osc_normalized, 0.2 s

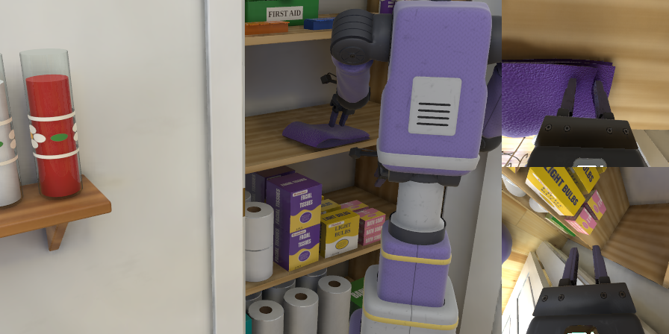R 361 82 787, 59 25 -77, 78 9 62, 21. L 484 214 912, 24 25 -94, 64 -76 -4, 27. Camera -1143 121 1357, 92 20 -34, 22 -98 0

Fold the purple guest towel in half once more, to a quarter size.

[0.000, 0.000, 0.000, 0.000, 0.000, 0.000, 0.37, -0.011, 0.012, -0.004, 0.004, 0.011, 0.000, 0.49]
